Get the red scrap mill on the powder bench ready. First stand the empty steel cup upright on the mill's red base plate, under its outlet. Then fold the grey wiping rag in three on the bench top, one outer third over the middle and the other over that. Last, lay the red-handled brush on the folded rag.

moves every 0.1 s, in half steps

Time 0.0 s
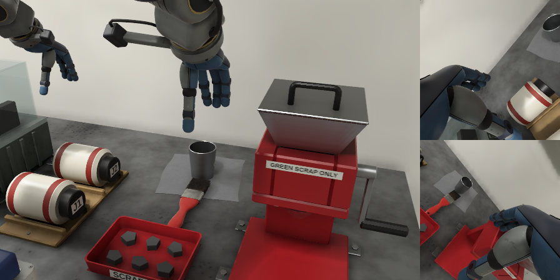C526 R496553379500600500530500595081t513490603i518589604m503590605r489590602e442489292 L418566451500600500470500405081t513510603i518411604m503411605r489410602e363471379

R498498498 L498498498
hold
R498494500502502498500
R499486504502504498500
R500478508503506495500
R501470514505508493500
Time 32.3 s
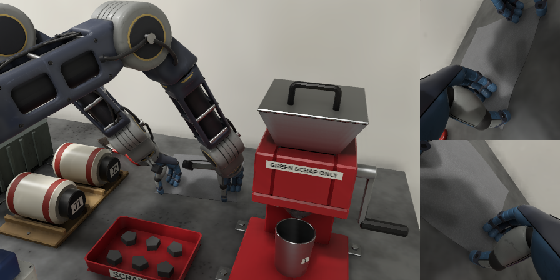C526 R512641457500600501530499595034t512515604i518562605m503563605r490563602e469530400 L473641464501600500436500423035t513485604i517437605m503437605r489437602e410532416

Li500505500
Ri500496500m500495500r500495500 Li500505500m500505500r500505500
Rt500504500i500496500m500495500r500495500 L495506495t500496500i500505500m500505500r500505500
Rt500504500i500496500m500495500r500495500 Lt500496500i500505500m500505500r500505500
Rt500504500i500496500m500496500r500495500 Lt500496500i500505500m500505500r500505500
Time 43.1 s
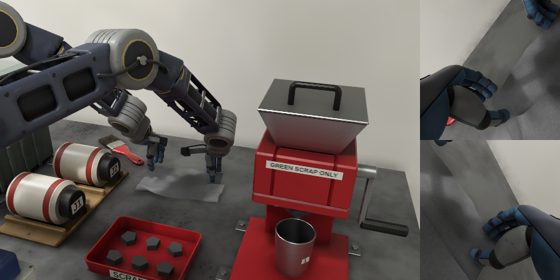C526 R502641479500600500494500600031t513518604i518561605m504561605r490562602e462542410 L463635483500600500472500404031t513483604i518439605m503439605r489438602e401534425

Rm499501501 L503522507500502502500
Ri500501501 L501526506
L501524504500500500500
L500518502
Ri500501500 L500510500
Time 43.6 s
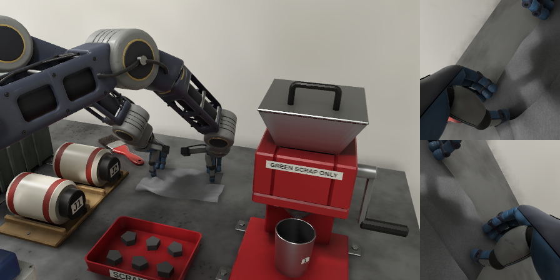C526 R502641479500600500494500600031t512517604i518561606m503561605r490562602e462541410 L463641485499600500471500404031t513483604i518439605m503439605r489438602e402541427

L500504498
Rm500501500 Lm500499500
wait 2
Rt500505500i500495500m500495500r500496500 L497504496t500495500i500504500m500504500r500506500
hold
Ri500494500m500495500r500496500 Li500504500m500504500r500506500
Rt500504500i500494500m500495500r500496500 Lt500496500i500504500m500504500r500506500
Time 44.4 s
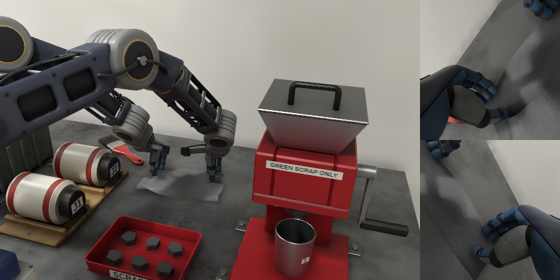C526 R502641480500600500494499600023t513521604i518557606m503557605r490558602e462542410 L464641485500600500472500404024t512479604i518443605m503443605r489443602e402541426

R497506496t500504500i500494500m500495500r500496500 L497506496t500496500i500504500m500504500r500506500
Rt500504500i500494500m500495500r500496500 Li500504500m500504500r500506500
R499504494t500504500i500494500m500495500r500496500 Lt500496500i500504500m500504500r500506500
Rt500505500i500493500m500495500r500496500 Lt500496500i500504500m500504500r500506500
Rt500505500i500492499m500494500r500496500 Lt500495500i500504500m500504500r500506500
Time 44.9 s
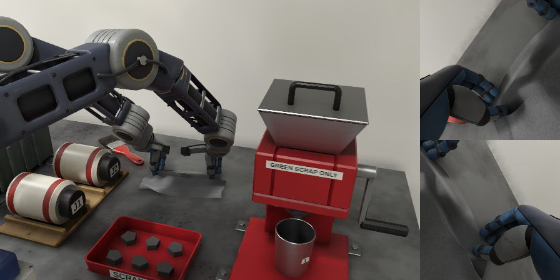C526 R502641480500600501494499600013t513525605i518550606m503549606r490552602e462542410 L464641485500600500471500404015t512476604i518449605m503448605r489453603e402541427

Rt500506500i500496499m500494500r500496500 Lt500495500i500504500m500505500r500506500
Rt500507500m500494500r500496500 L497504496t500495500i500505500m500505500r500506499
Rt499503499i500499499m500493499r500496500 Lt500494500i500505500m500505500r500506499
Rt499505499i500498500m501498499r500492500 Lt500495500i500505500m500505500
R497504496t500509497i500495499m501497498r500491500 Lt500495500i500505500m500505500
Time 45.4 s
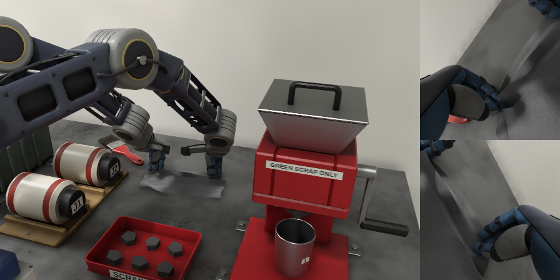C526 R502640480500600500494500600006t513527605i518547606m503544606r490545602e462541410 L464641485500600500471500404002t513469605i518455605m503455605r489461602e402541427

Rt500514496i499492498m501496498 Lt500494500i500505499m500505500
Rt500515495i499492497 L495506497t500493500i500506499m500506500
Rm500496498 Lt500494498i500504499m500502499
Lt500488496i499509497m500504498
L495506497t501483494i498512496m501506497
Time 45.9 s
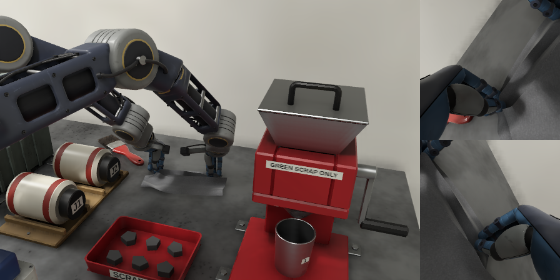C526 R501641480500600500494500600000t515532604i517544605m503543605r490538602e462542410 L464640485500600500471500404000t513469606i518456606m503458606r489462602e402541427

R501504496
hold
L497506496
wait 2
R510494522500498500500 L505498526500502500500
R518482550500496500500 L514486552500504500500
R519468555500496500500 L513472557500504500500
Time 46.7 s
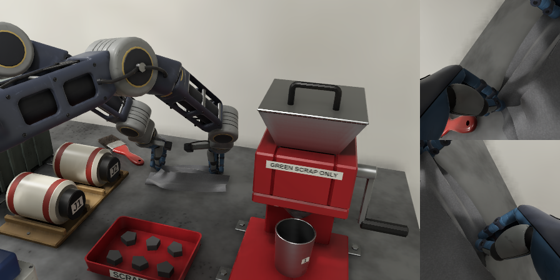C526 R504639485500600500493500600000t514533604i517544605m503542605r490538602e461547412 L465640491499600500470500405000t513467606i517456606m504462605r489462602e400545429

R518458543500496500500 L516458542500504500500
R514452518 L512452520
R504454491 L504454491
R498478449 L498480449
R492512414 L492512416e515442473
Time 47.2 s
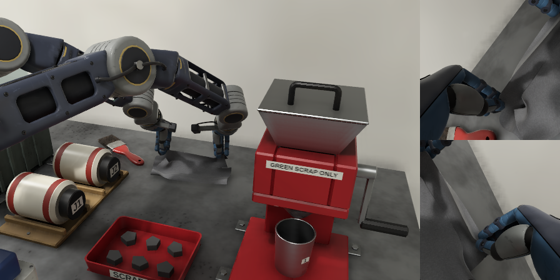C526 R507630486499600500491500600000t513533604i517544605m503542605r490538602e460544412 L468630492499600500468500405000t513467606i517456606m504464604r489462602e400541429

R488540407 L488542407e524462467
R487554419 L487554419
R493538451 L491538451
hold
R498500498
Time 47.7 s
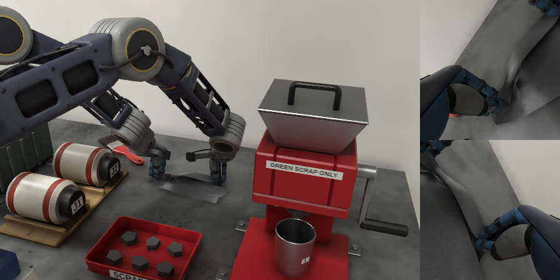C526 R504639470499600500491500600000t513533604i517544605m503543605r490538602e465536406 L466639476500600500468500405000t513467606i517456606m504464604r489462602e405535422

Re506504497 L498500498
hold
hold
R498498498 L498500498
L498498498
R500496498 L498492498
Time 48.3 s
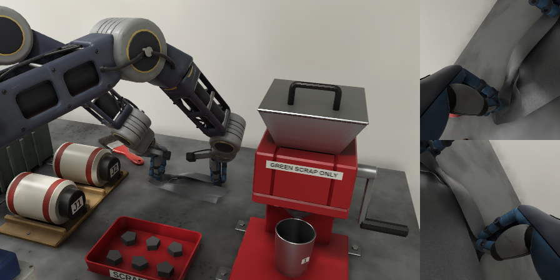C526 R504639470499600500491500600000t513533604i517544605m503543605r490538602e466536405 L466639476499600500469500405000t513467605i517456606m504464604r489462602e405535422

R500490500 L498484500
R501480506 L499470506
R502472512 L502460512
R504474522 L506464521
R506482531 L508476531
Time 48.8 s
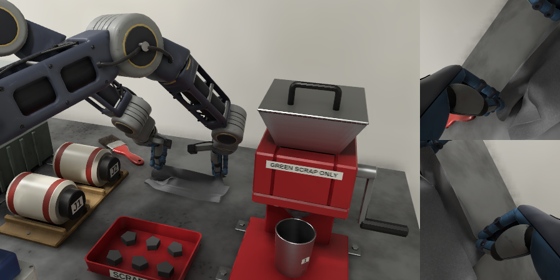C526 R505634473499600500491500600000t513533604i517544605m503543605r490538602e464535407 L467632479499600500468500405000t513467606i517456606m504464604r489462602e403532423

R510496541 L509496539
R513508544 L513514544
R510518543 L512528542
R508520539 L508530541
R506516533 L506526533
